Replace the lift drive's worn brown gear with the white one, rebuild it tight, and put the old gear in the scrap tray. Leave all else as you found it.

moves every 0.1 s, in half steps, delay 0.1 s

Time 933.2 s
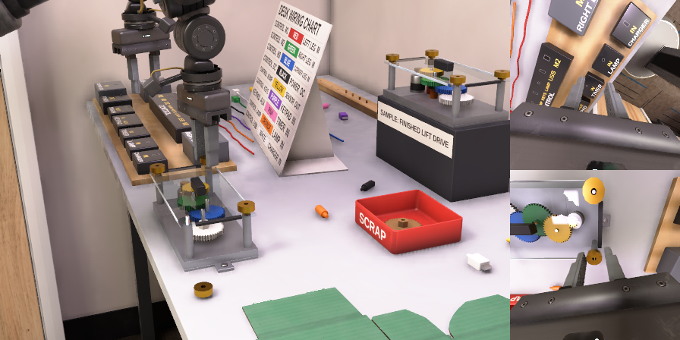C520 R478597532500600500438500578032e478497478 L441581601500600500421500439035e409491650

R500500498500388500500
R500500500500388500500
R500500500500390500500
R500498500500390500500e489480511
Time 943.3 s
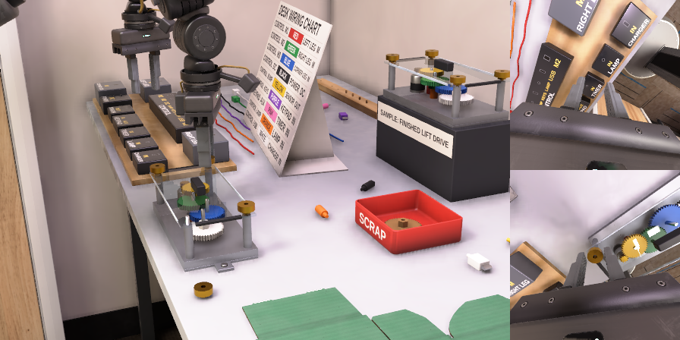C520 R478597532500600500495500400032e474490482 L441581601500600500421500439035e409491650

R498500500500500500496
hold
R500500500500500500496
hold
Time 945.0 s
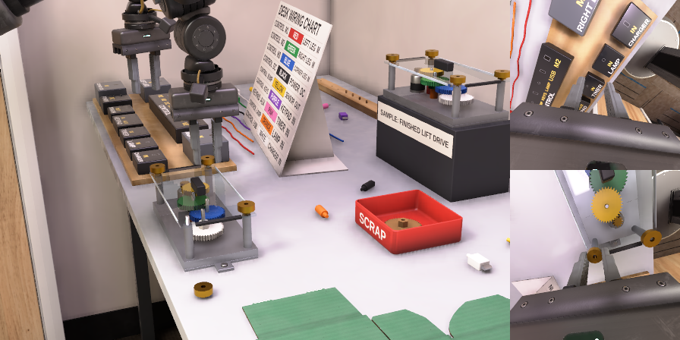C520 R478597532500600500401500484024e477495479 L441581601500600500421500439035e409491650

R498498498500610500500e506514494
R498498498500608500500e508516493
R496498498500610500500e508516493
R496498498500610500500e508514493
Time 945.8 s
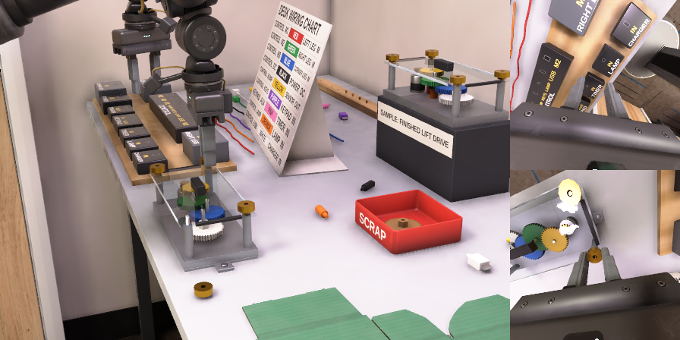C520 R479597532501600500485500599024e480502476 L441581601500600500421500439035e410491650

R494498500502610502500e506514496
R494498502502610502500
R494498502502610500500e500504500
R494498502500610500500e496494502
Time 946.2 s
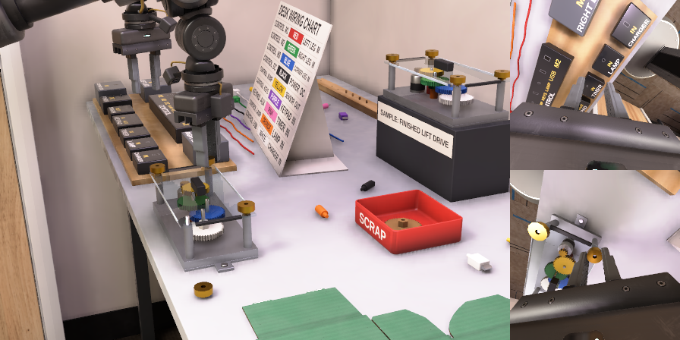C520 R479597532501600500559500581024e481505475 L441581601500600500421500439035e410491650

R494498504502610500500e500498502
R494498504502610502500e504508498
R496500504502610502500e498496502
R496500504502610500500e496494502
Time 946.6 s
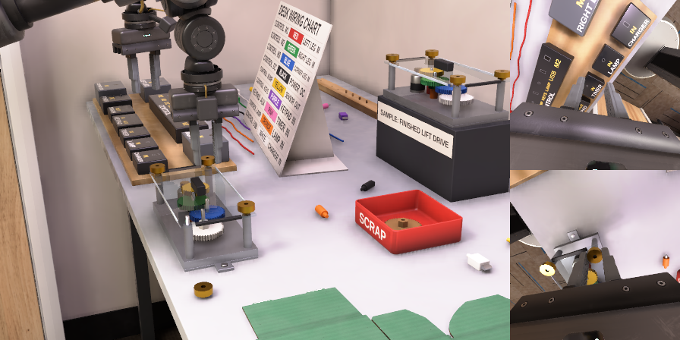C520 R479597531500600499599500515024e481505475 L441581601500600500421500439035e410491650

R496500504502610500500e500502500
R498500504502606500500
R498500504502588500500
R498500504502564500500
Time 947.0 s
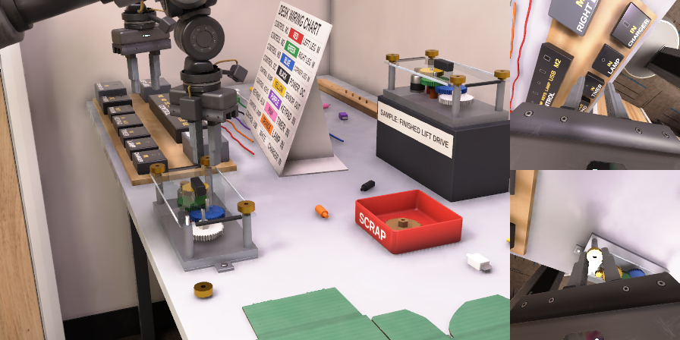C520 R478597532500600499582499442024e481505475 L441581601500600500421500439035e409491650

R498500504502534500500
R498500504502512500500
hold
hold
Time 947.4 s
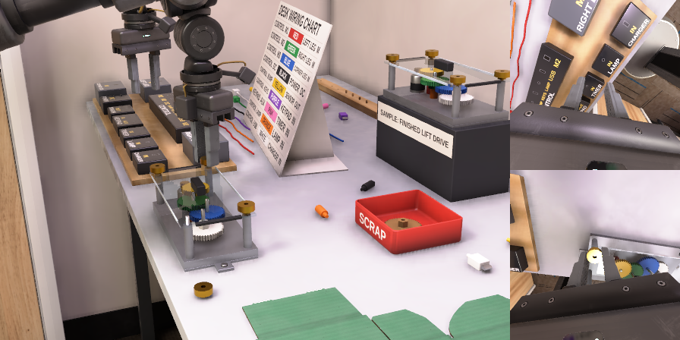C520 R478597532500600499567499426024e482507475 L441581601500600500421500439035e409491650

R498500502502498500514
R498500502502498500508
hold
hold
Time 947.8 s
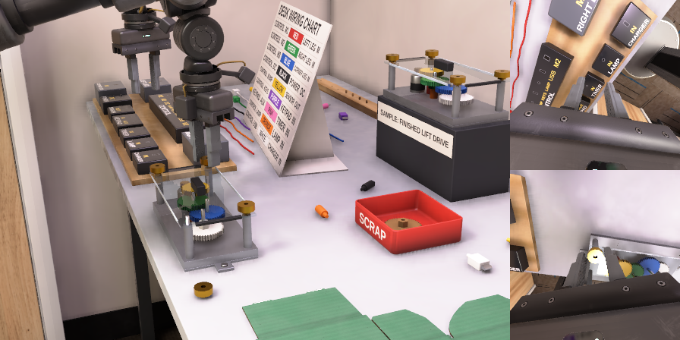C520 R478597532500600500567500426032e482507475 L441581601500600500421500439035e409491650

R500500500500496500500
R500500500500478500500
R500500500500456500500
R500498500500426500500e494484504
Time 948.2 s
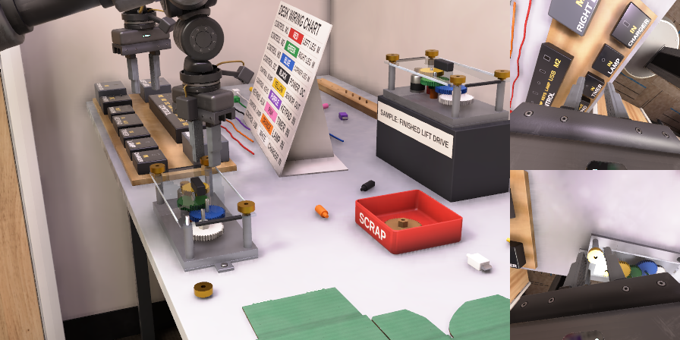C520 R478597532500600500575500433032e482507475 L441581601500600500421500439035e409491650

R500498500498404500500e494480506
R500498500498392500500e494480506
R500500500500390500500e494484504
R500500500500390500500e494484504
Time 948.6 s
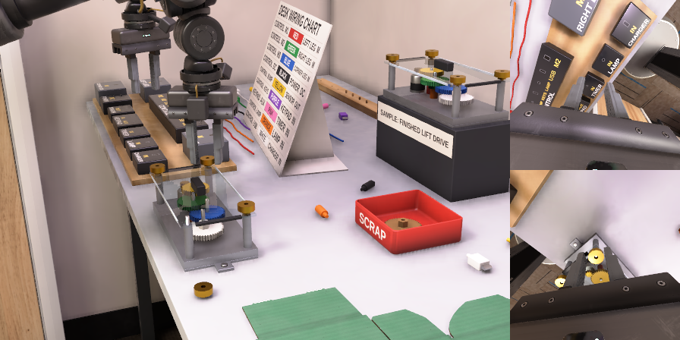C520 R478597532500600500600500495032e481504476 L441581601500600500421500439035e410491650

R500498500500392500500e494484504
R498500500500390500500e494484504
R500500500500390500500e492484505
R500500500500390500500e492482507
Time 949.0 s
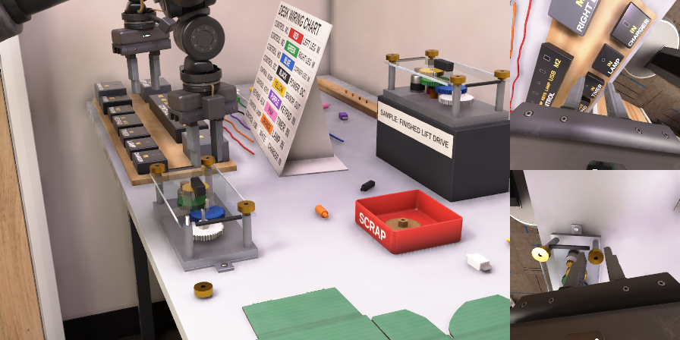C520 R478597532500600500574500567032e480500477 L441581601500600500421500439035e410491650

R500498500500390500500
R500498500500390500500
R500500498500390500500
R500500498500390500500e490482507
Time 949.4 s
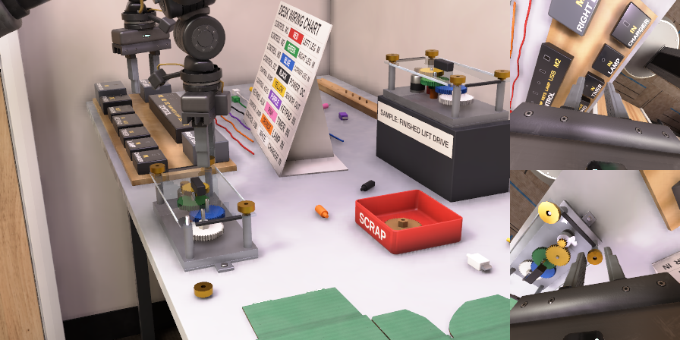C520 R478597532500600500505500600032e478497478 L441581601500600500421500439035e410491650

R500500500500390500500e489480509
R500498500500390500500e491480509
R500500500500390500500e493484509
R500500502500390500500e491482509
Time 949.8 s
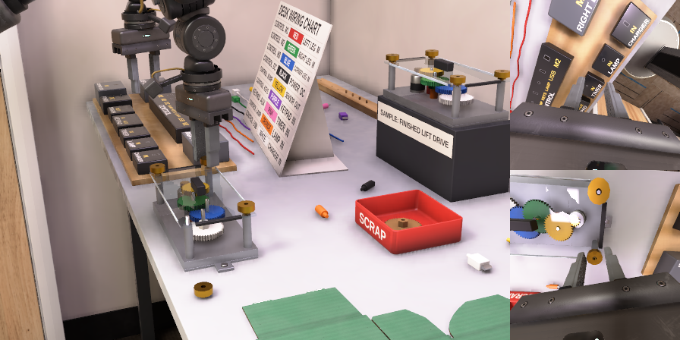C520 R478597532500600500433500574032e476494480 L441581601500600500421500439035e409491650

R500500500500390500500e494490506
R500498500500390500500e502500498
R500498500500390500500
R500500500500390500500
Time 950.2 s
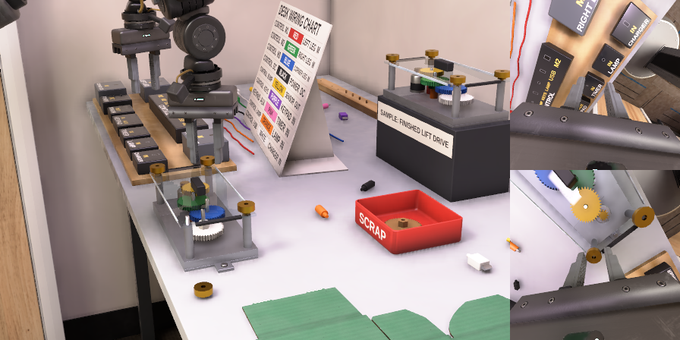C520 R478597532500600500400500505032e475491481 L441581601500600500421500439035e410491650

R500500500500390500500e500502498
R500500500500390500500e502504496
R500500500500390500500
R500500498500392500500e502502498
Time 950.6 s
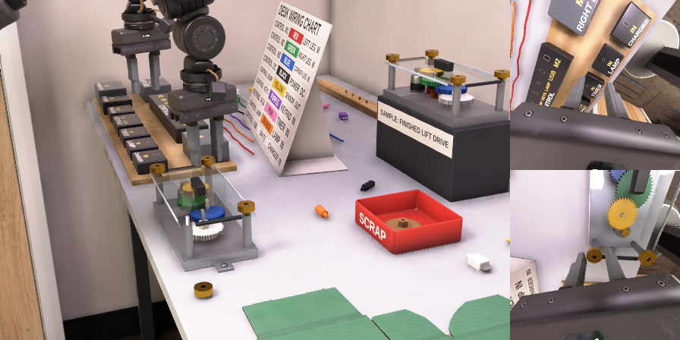C520 R478597532500600500426500433032e475492481 L441581601500600500421500439035e409491650

R500500500500394500500e504504496
R500500500500412500500
R502500500500436500500
R500498500500464500500
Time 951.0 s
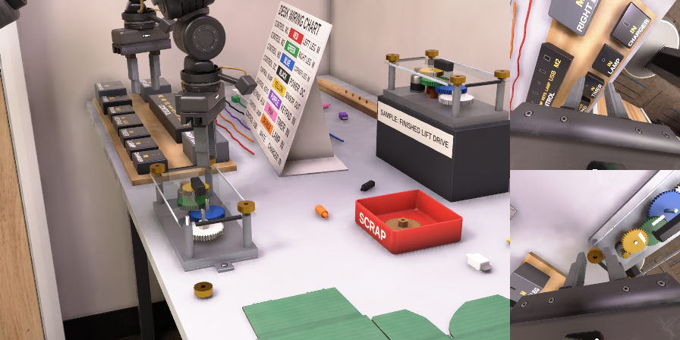C520 R478597532500600500489500401032e475491481 L441581601500600500421500439035e410491650

hold
hold
R500500498500500500496
hold
R500500500
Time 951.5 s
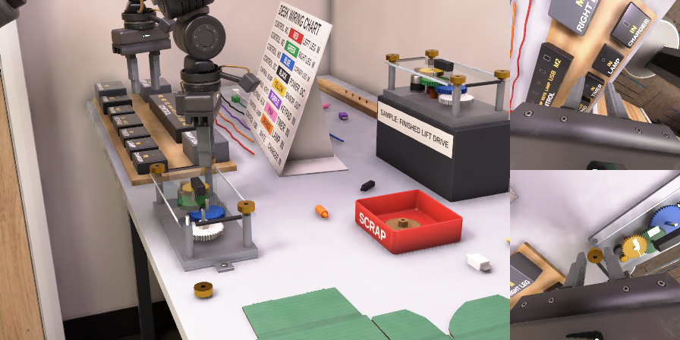C520 R478597532500600500496500400032e475491481 L441581601500600500421500439035e410491650

R500500500500502500506
R498500500500502500506
R500500500500500500506
R500500500500500500506
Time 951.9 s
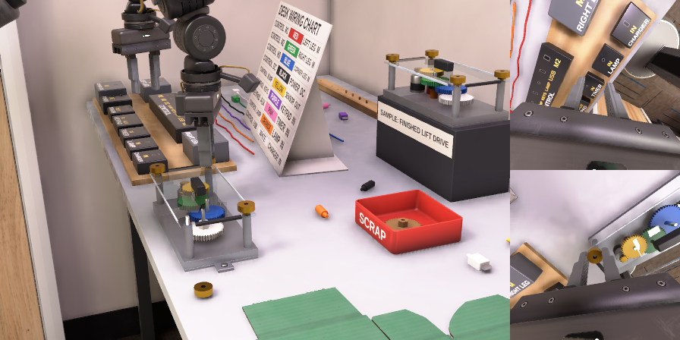C520 R478597532500600500495500400024e475491481 L441581601500600500421500439035e410491650

hold
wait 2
R498500500500522500500
R498500500500546500500
R498500502500576500500
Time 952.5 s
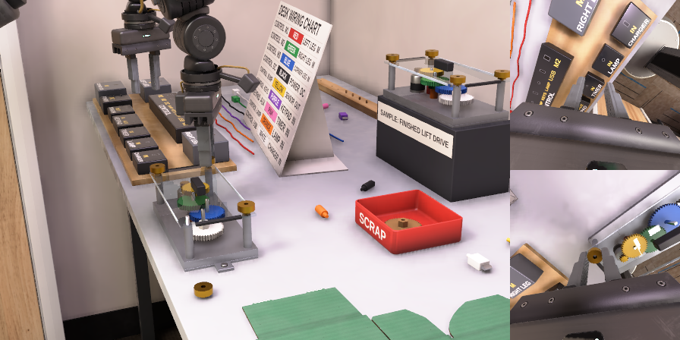C520 R478597532500600500490500401024e475491481 L441581601500600500421500439035e410491650

R498500502500596500500
R498502502500608500500
R498502502500608500500e508514493
R498502502502610500500e506514494
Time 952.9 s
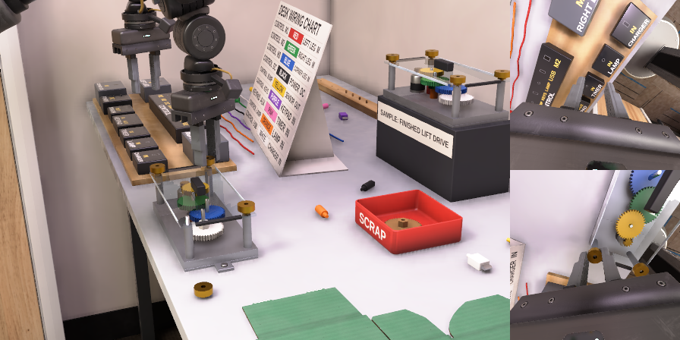C520 R478597532501600500433500426024e477494479 L441581601500600500421500439035e410491650

R498502502502610500500e507516491
R498502502502608500500e509518491
R498502502502610500500e509518491
R498502500502610500500e507520491
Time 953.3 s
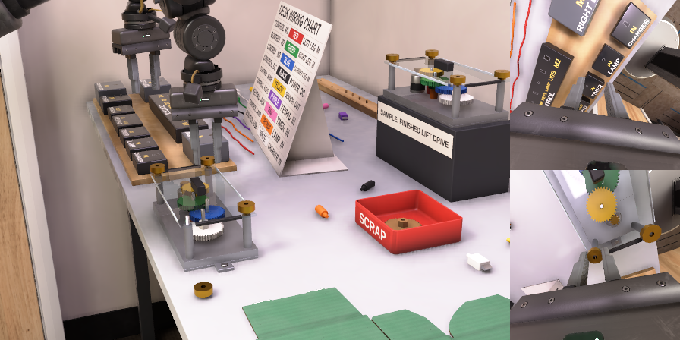C520 R479597532501600500400501504024e478498478 L441581601500600500421500439035e410491650

R498502500502610500500e507520491
R496502500500610502500e508518493
R496502500500612502500
R496502500502612500500
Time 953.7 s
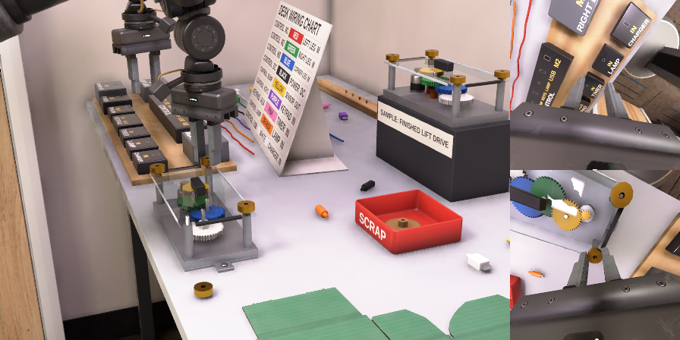C520 R479597532501600500432501574024e480501477 L441581601500600500421500439035e410491650

R496502502502610500500
R496502502500608502500
R496500502500610502500e504514498
R496500502502610502500e500498498
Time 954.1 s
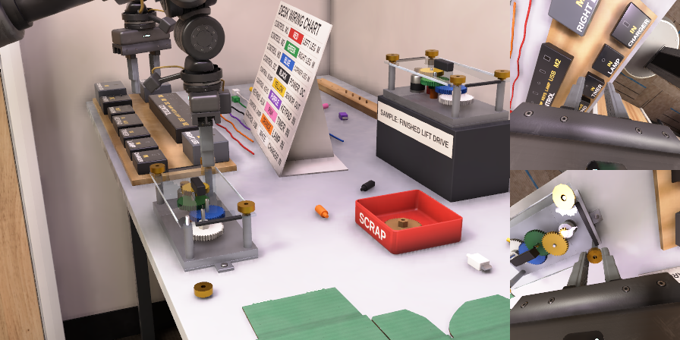C520 R479597532501600500494500600024e481505476 L441581601500600500421500439035e410491650

R496500502502612500500e498492500
R496500502502610500500
R496500502500610500500
R496500502502610502500e500500500
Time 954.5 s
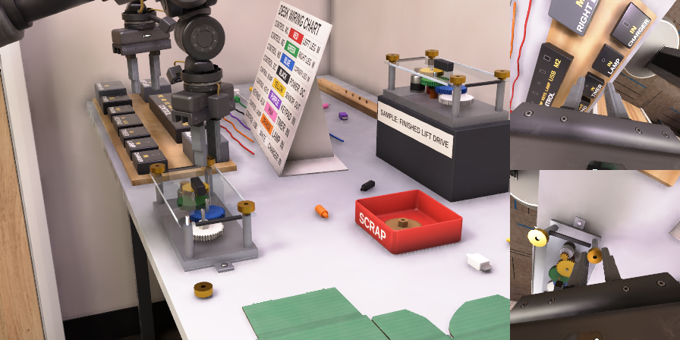C520 R479597532501600500567500574024e481505476 L441581601500600500421500439035e410491650

R496500502502610500500e496488502
R496500502500610500500e498496500
R498500502500610500500e502510498
R498500502502610502500e500498500
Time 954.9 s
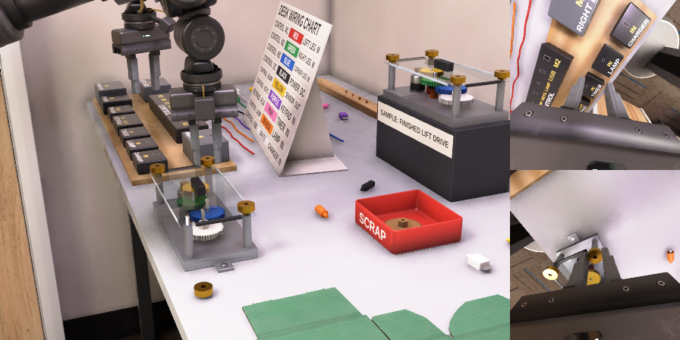C520 R478597532501600500600499505024e481504476 L441581601500600500421500439035e409491650

R498500502502606500500e500492500
R498500502502586500500
R498500502500566500500
R498500500500536502500
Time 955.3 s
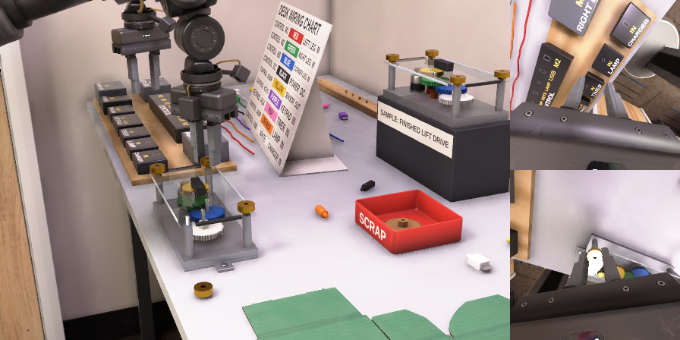C520 R478597532501600500578499438024e481504476 L441581601500600500421500439035e410491650

hold
hold
R498500502500500500515
R498500502500500500508
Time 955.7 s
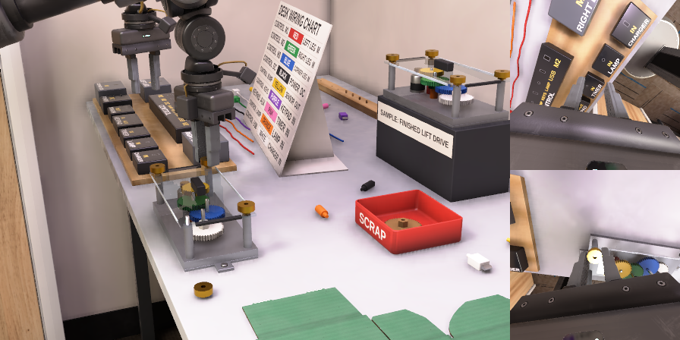C520 R478597532500600500567500426024e481505475 L441581601500600500421500439035e410491650

hold
hold
R500500498502496500500
R500500498502478500500
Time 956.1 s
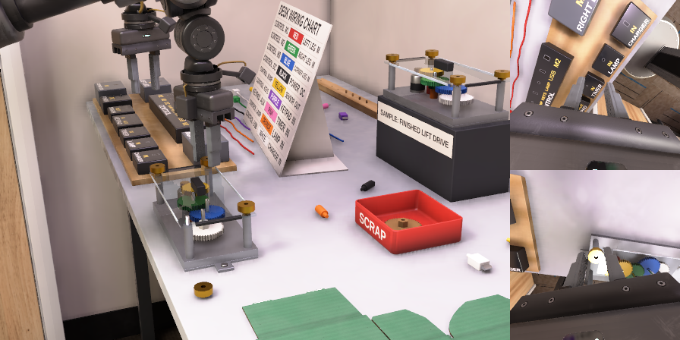C520 R478597532500600499567500426032e481505476 L441581601500600500421500439035e410491650

R500500500500454500500
R500500500498426500500e494484506
R500500502500402500500e492480507
R500500500500392500500e492480505
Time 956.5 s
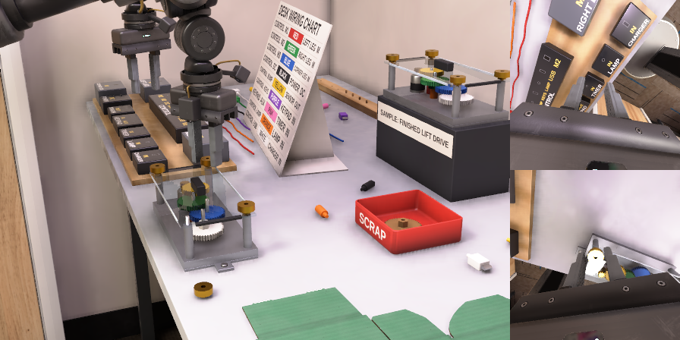C520 R478597532500600500586500450032e481504476 L441581601500600500421500439035e410491650

R500498498500390500500
R500500498500390500500
R500500500500390500500
R500500500500390500500e493480509
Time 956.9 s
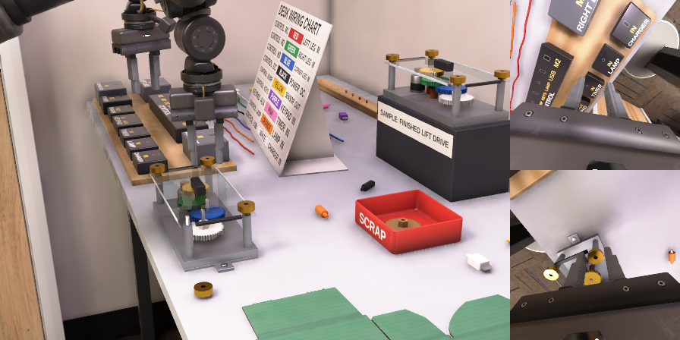C520 R478597532500600500597500524032e480501477 L441581601500600500421500439035e409491650

R500498500500390500500
R500498500500390500500
R498500500500390500500
R500500500500390500500e491480509
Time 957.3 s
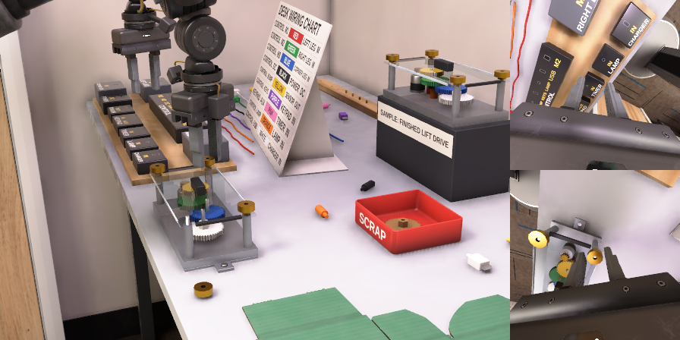C520 R478597532500600500543500590032e478497478 L441581601500600500421500439035e410491650

R498500500500388500500e489478509
R500498500500390498500e489480507
R498500500500390500500e490484507
R500500500500390500500e492482507
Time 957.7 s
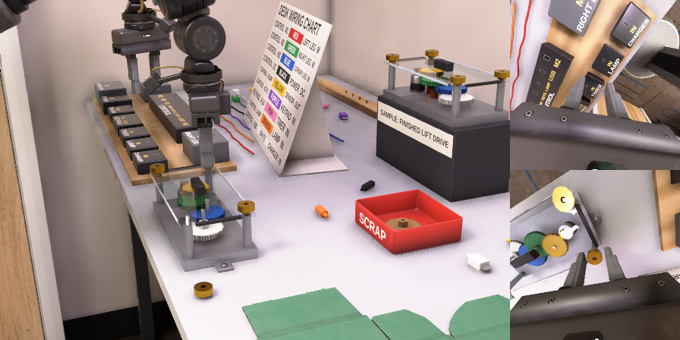C520 R478597532500600500476500597032e476494480 L441581601500600500421500439035e409491650

R500500498500390500500e494488504
R500500498500392500500e502502496
R500500500500390500500
R500498500500388500500
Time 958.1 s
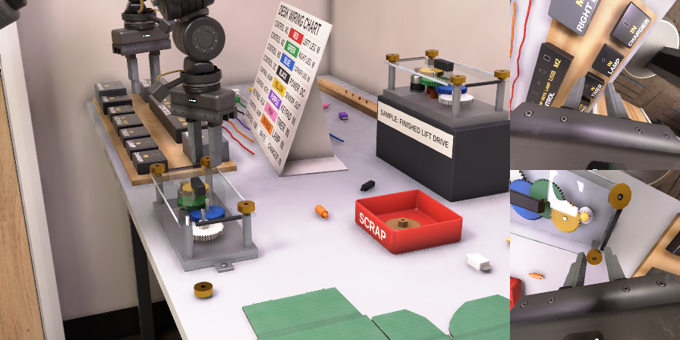C520 R478597532500600500415500552032e475492481 L441581601500600500421500439035e409491650

R500498500500390500500e502502498
R500498502500390500500e504504498
R500500500500390500500e498496502
R502502498500390500500e500502500
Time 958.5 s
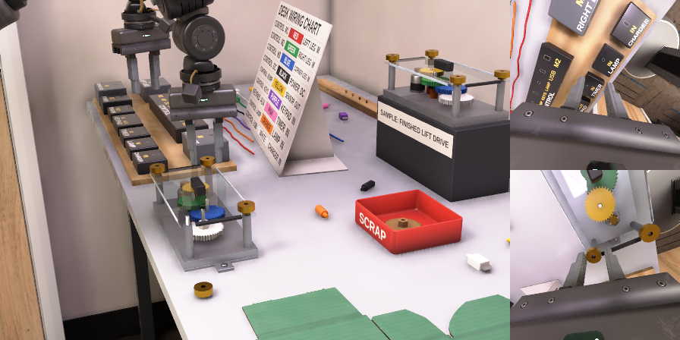C520 R478597532500600500406500466032e475491481 L441581601500600500421500439035e410491650

R500500500500390500500e502504498
R500500500500390500500
R500500500500394500500
R498500500500412500500
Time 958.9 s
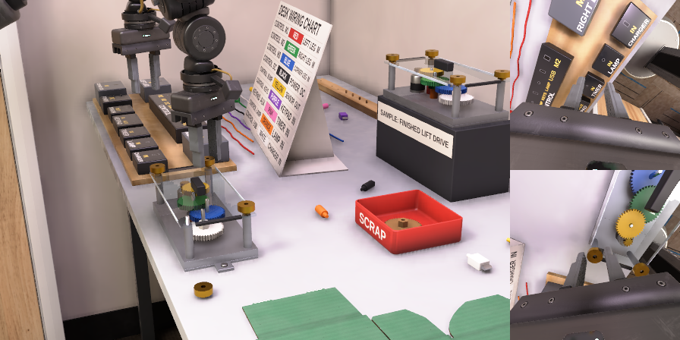C520 R478597532500600500449500414032e475491481 L441581601500600500421500439035e410491650

R500498500500436500500
R500500500500464500500
hold
hold
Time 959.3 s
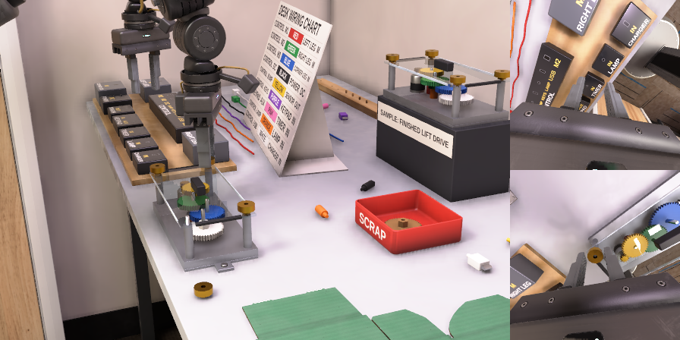C520 R478597532500600501495501400032e474490482 L441581601500600500421500439035e410491650

R500500500500502500493
hold
R500500500500500500493
R500500500500500500493
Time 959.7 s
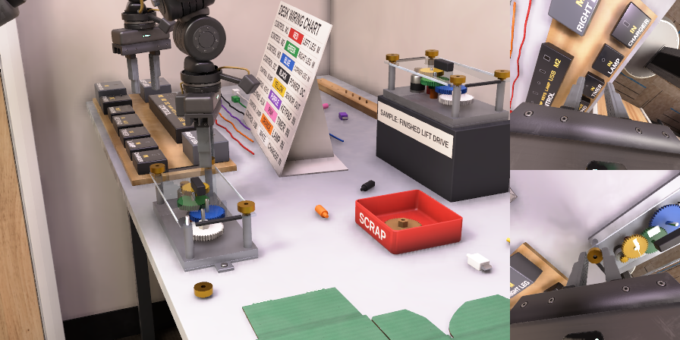C520 R478597532500600500495500400025e474490482 L441581601500600500421500439035e410491650

hold
R500500502500500500493
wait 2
R500500502500514500500
R500500500500528500500
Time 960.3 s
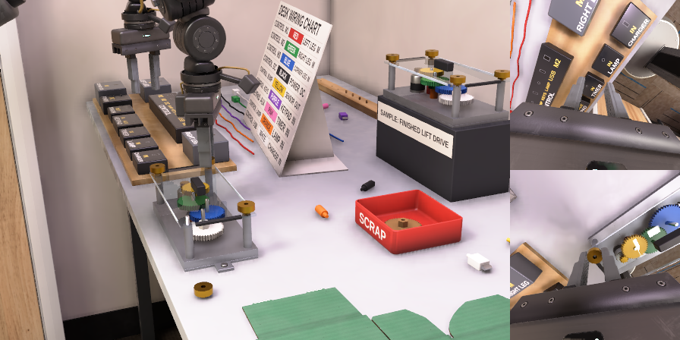C520 R478597532500600500495500400023e474490482 L441581601500600500421500439035e410491650

R500500500500546500500
R500500500500558500500e502504500
R500500500500566500500
R500500500500566500500
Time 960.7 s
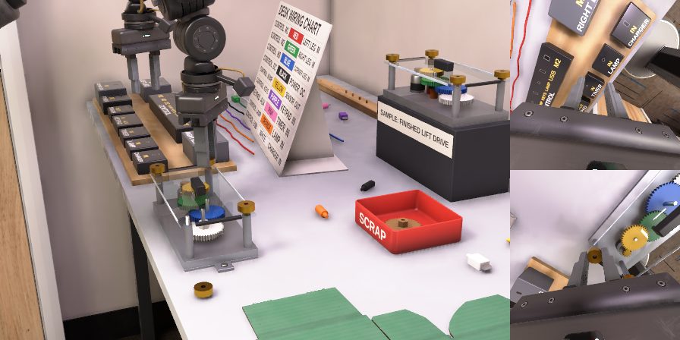C520 R478597532500600500466500406023e475491481 L441581601500600500421500439035e410491650

R500500500500568500500
R500498500500566500500
R500498500500566500500
R500498500500566500500
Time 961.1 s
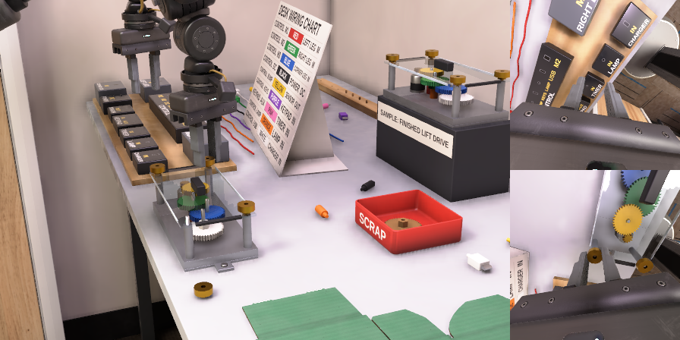C520 R478597532500600500427500432023e476493480 L441581601500600500421500439035e410491650

R500498500500568500500
R498498500500566500500
R498498500500566500500e502504496
R498498498500566500500e502504496
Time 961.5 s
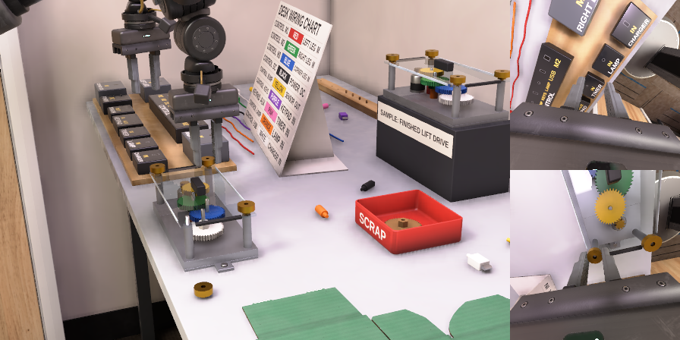C520 R478597532500600500404500474023e477496479 L441581601500600500421500439035e410491650

R498498498500568500500e504506494
R500498498500568500500e506510494
R498498498500566500500e506510496
R498500500500566500500e504510496
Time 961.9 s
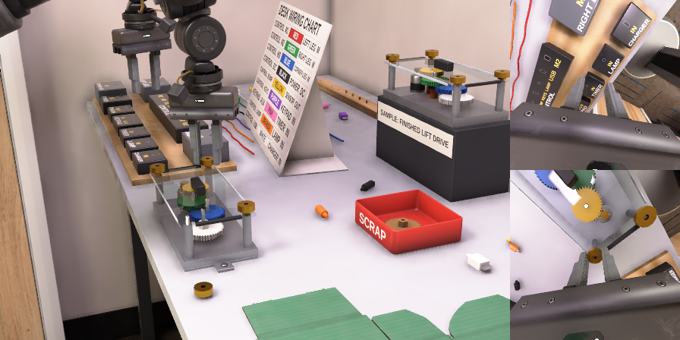C520 R479597532500600500404500527023e478498478 L441581601500600500421500439035e410491650

R498500500500566500500e504508496
R498500500500568500500
R498500500500566500500
R498498500502566500500
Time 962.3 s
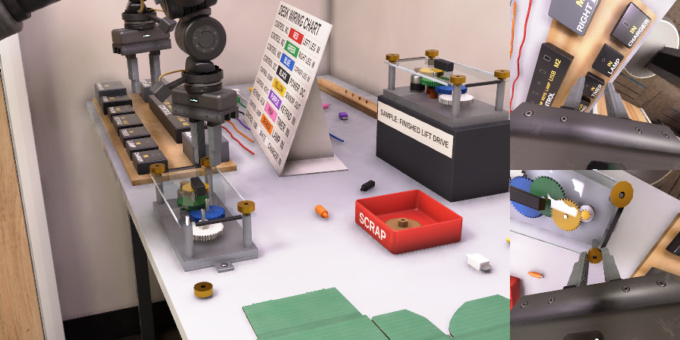C520 R479597532500600500423500564023e479499478 L441581601500600500421500439035e409491650

R496498500502566500500
R496498500500566500500
R496498500500566500500
R496498500500566500500e502504498
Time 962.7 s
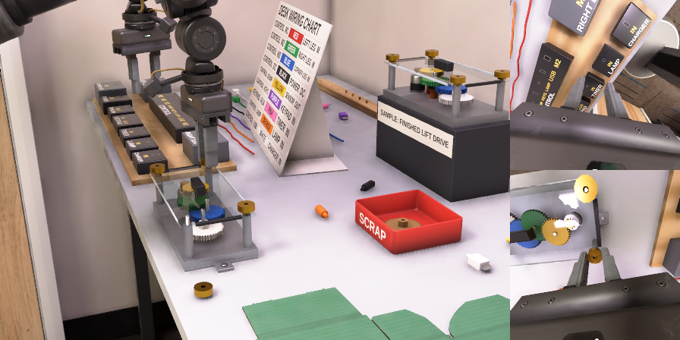C520 R479597532500600500461500592023e480502477 L441581601500600500421500439035e410491650

R496500500500566500500e502504498
R496500500500566500500e502506498
R496500500500568500500
R496500500500566500500
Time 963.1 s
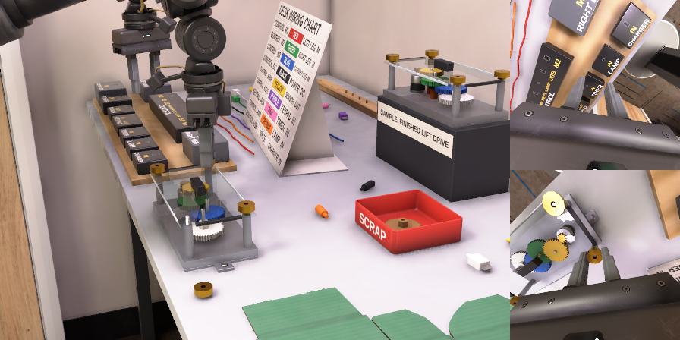C520 R479597532500600500513500599023e481504476 L441581601500600500421500439035e409491650

R496500500500566500500
R496500500502566500500
R496500500502566500500
R496500502500564500500e498496502
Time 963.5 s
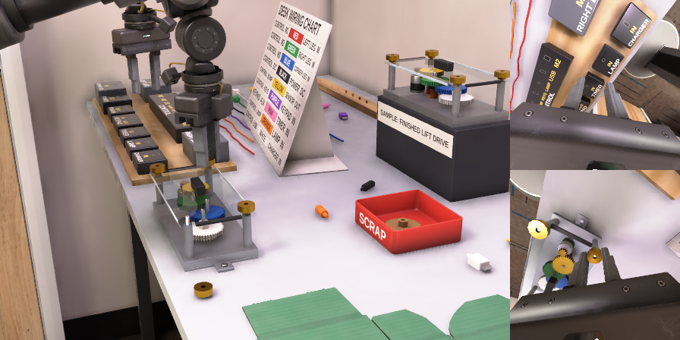C520 R479597532500600500557500582023e481506475 L441581601500600500421500439035e409491650

R498498500500492500500e500498500
hold
hold
hold
